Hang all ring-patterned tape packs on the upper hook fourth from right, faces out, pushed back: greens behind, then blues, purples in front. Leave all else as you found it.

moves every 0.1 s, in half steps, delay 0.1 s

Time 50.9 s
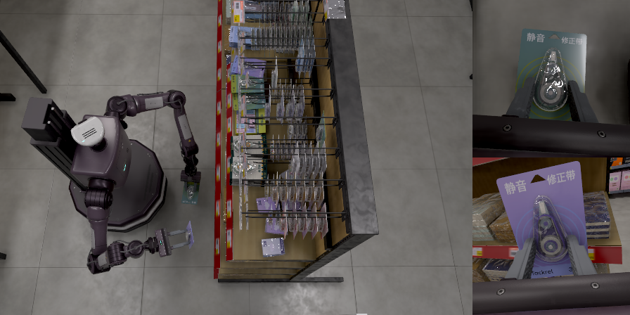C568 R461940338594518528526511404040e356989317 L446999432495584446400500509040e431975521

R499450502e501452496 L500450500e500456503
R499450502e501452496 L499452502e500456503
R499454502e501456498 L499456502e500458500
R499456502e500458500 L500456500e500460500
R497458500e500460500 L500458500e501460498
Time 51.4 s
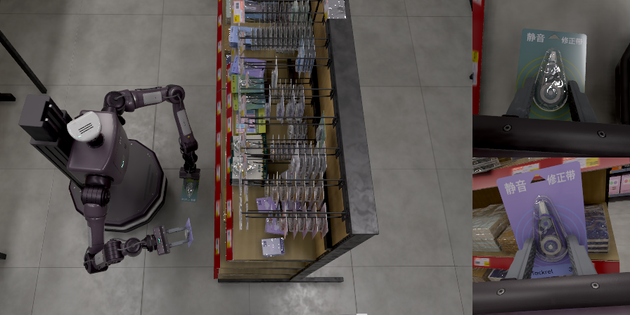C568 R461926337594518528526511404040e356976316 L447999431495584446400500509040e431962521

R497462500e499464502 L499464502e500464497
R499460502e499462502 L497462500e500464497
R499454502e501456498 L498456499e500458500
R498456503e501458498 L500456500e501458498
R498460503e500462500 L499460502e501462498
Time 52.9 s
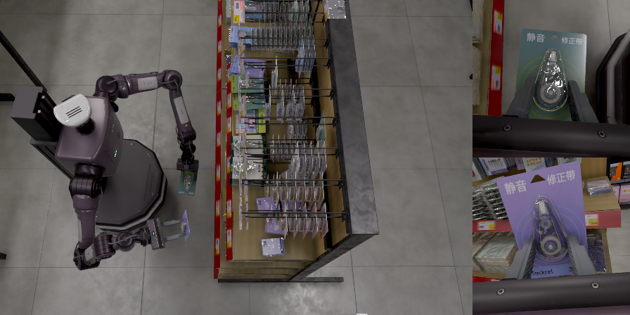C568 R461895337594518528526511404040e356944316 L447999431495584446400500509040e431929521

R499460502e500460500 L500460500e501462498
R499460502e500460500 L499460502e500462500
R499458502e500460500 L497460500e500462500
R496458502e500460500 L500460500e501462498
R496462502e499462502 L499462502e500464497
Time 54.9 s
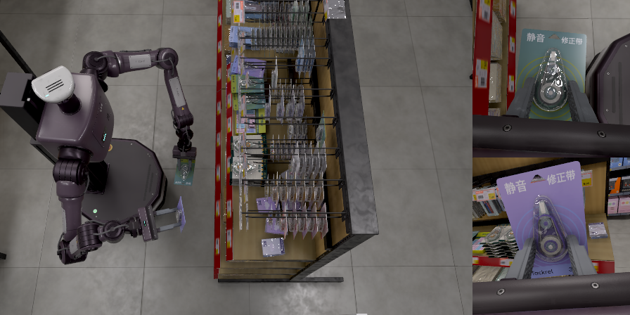C568 R461851337594518528526511404040e356900317 L446997431495584446400500509040e431886521

R498480503e500480500 L500480500e500480497
R499484502e501486498 L500486500e501488498
R499490502 L499490502
hold
hold
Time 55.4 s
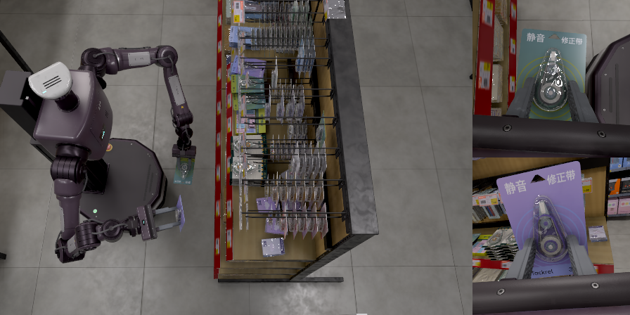C568 R461849337594518528526511404040e356898317 L446994431495584446400500509040e431883521

L500498500
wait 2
R498490503e500492500 L499492502e500494500
R498478503e500480500 L499480502e500482500
R498466503e500466500 L499466502e501468498
R496454502e502456497 L499454502e500458500
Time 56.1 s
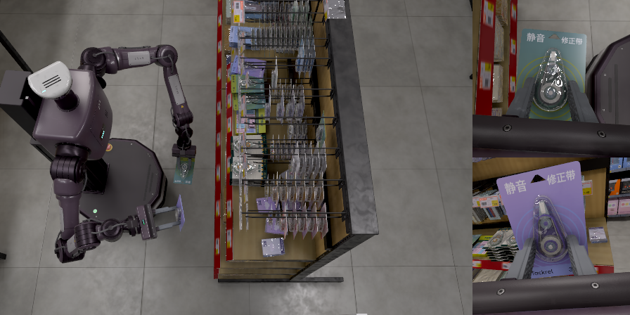C568 R461845337594518528526511404040e356893317 L446990431495584446400500509040e431879521

R496444502e503448492 L499444502e500452503
R499450502e502450494 L499450502e502456501
R499458502e501458498 L499460502e501462498
R498462503e500462500 L499462502e500464497
R498460503e500462500 L499460502e501462498
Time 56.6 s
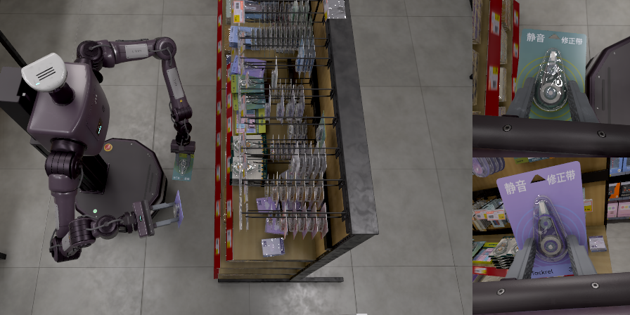C568 R461833337594518528526511404040e356881316 L447979431495584446400500509040e431867521

R498460503e500462500 L499462502e500462497
R496458502e500458500 L499458502e501462498
R496458502e500458500 L497458500e501460498
R498458503e500460500 L499460502e500460497
R498466503e498466503 L499466502e500466493
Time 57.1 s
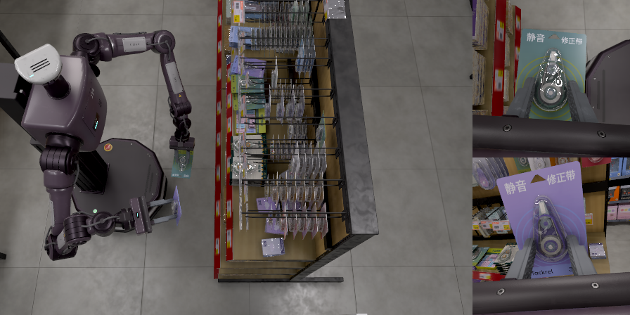C568 R461822337594518528526511404040e356870316 L446968431495584446400500509040e431856521

R498480503e496478505 L499480502e500476493
hold
hold
hold
hold
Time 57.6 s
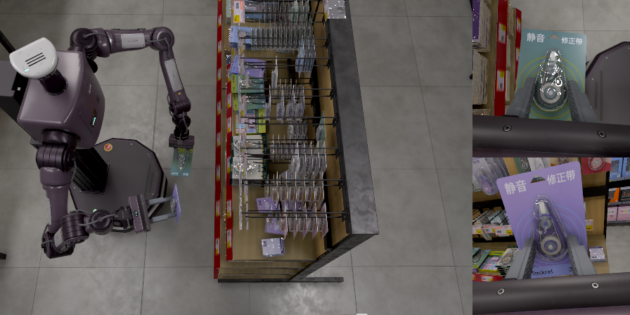C568 R461819337594518528526511404040e356868317 L447964431495584446400500509040e431853521

hold
R518496503 L503464500496490499500
R539494504 L510432497491478498500
R548494506 L516412499490470497500
R548496506 L518402499487466498500e478464556
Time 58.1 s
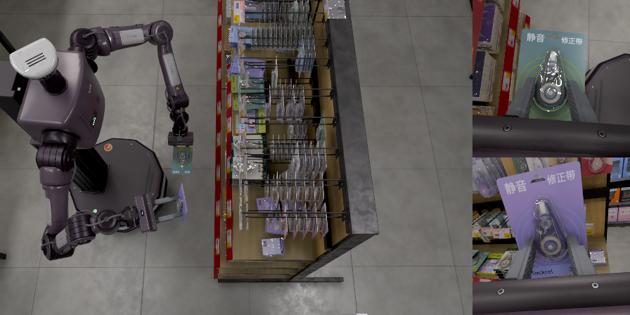C568 R468818338594518528527511404040e357863314 L449952431504581442400501494040e428849529

R548496503 L518394499485466496500e477464551
R548498503 L520392497486466495500e475468547
R549500504 L520394497486466495500e475474541
R549500504 L520396497485466494500e475476537
R548498503 L525396493483468492500e480480527
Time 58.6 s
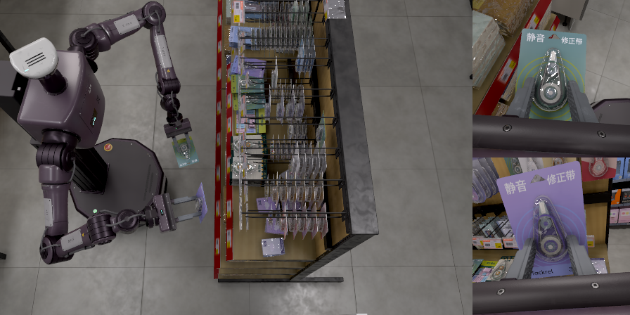C568 R484819338594518528526511404040e360853310 L455920430531571436409502458040e421840542

R546496502 L530396490483468490500e486484519
R543496502 L532396487482470487500e493482512
R538498503 L532398484482472484500e499486504
R522498501e505466494 L532400481480472483500e505492496
L532402481482474481500e510494490
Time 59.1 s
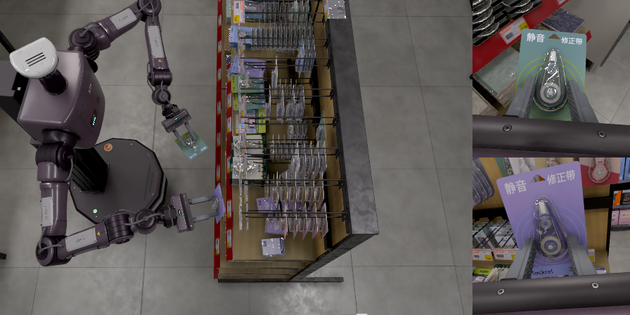C568 R494819338594518528526511404040e363841307 L464895426555556437423504436040e420836545

L533402479482474481500e518494483
L533404479480474480500e521496475
L533402479481474478500e526494472
L532402481483474480500e529494464
L531402478484474478500e535494456
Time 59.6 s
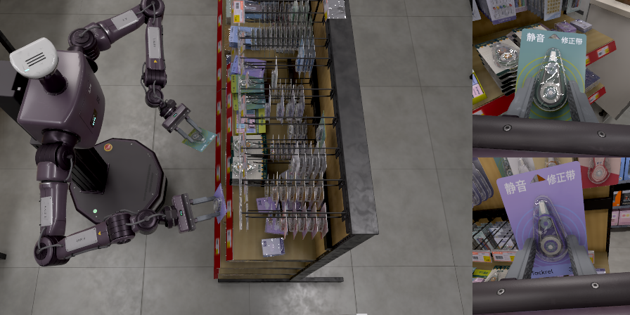C568 R494819338594518528526511404040e363840307 L473868420577533446442504419040e426834538

L532400474485472476500e541490441
L533402472485472476500e542482434
L537402470488474476500e542466429
L537406470491474476500
L537408467489474474500
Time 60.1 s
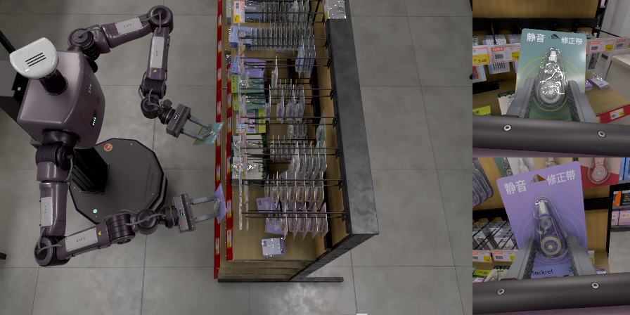C568 R494819338594518528526511404040e363840307 L484841411594508466466503406040e436827520

L537414467492476474500
L537414467493476475500
L538414466492474474500
L539414464493474475500
L539416464494480481500
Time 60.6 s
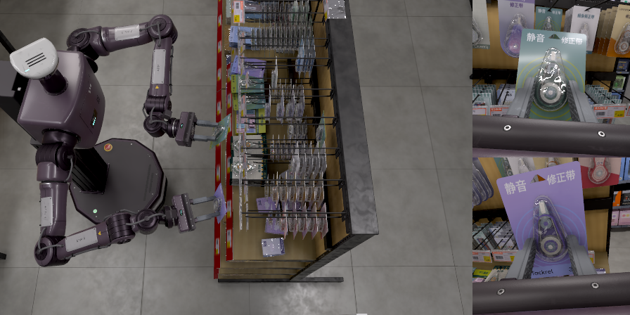C568 R494819338594518528526511404040e363840307 L495818401598483490490501400040e440812496

L540422470496488489500
L535436479498496493500
L527454487500500497500
L514474495
L503490500
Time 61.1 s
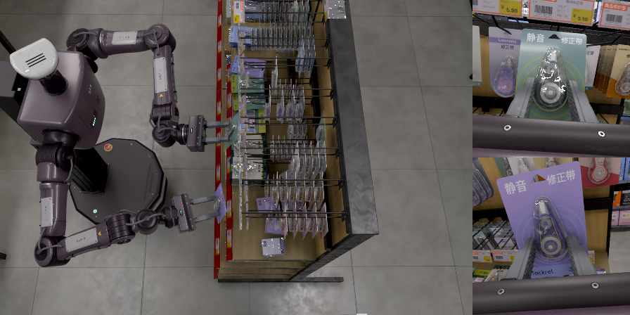C568 R494818338594518528526511404040e363840306 L503803394597477496496499400040e439810487

hold
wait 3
L496498505
R493498502 L495498506
hold
hold
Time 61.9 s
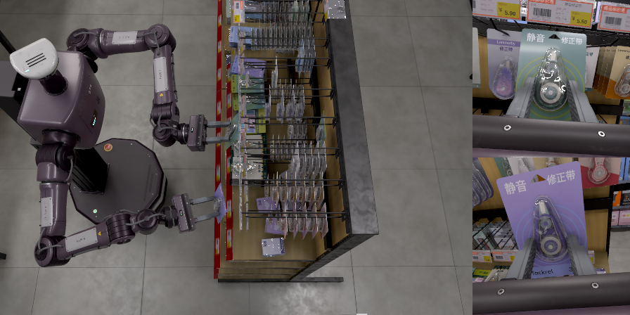C568 R494818338594518528526511404040e363841307 L503803395597477496496500400040e439810487

hold
L500490500
L502482497
L502480497
L501482498
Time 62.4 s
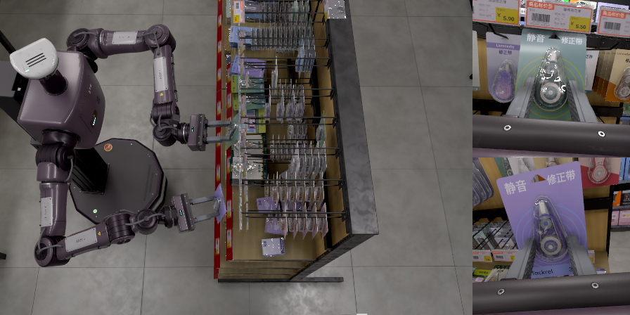C568 R494819338594518528526511404040e363841307 L504800394597477496496499400040e439810486

L504490501
L508498503
L510502503
L513504502
L515506504
